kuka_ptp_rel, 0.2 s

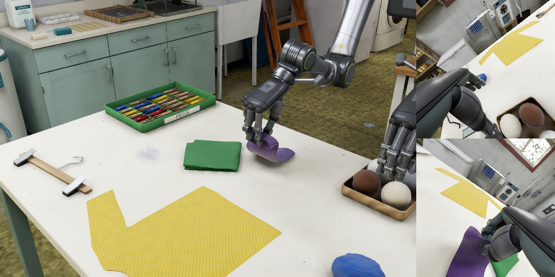R joints 29 -1 92 -11 -75 15, 749 -190 86, 14 -2 -99, 98 -13 14, 8, tips 16 41 148, 28 66 150, 8 69 150, -12 51 67, -26 50 61. L joints 34 -1 100 -5 -96 9, 713 160 158, 0 0 -100, -100 0 0, 114, tips 18 13 147, 25 -124 148, 5 -125 149, -15 -125 145, -33 -123 122. Torso joints 882. Camera 1521 433 614, -60 -65 -47, -73 69 -2

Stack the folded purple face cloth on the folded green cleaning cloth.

R: PTP_REL {A1 -0.23, A2 -0.14, A3 0.49, A4 -5.79, A5 0.79, A6 5.78}
R: GRIP(0.0)
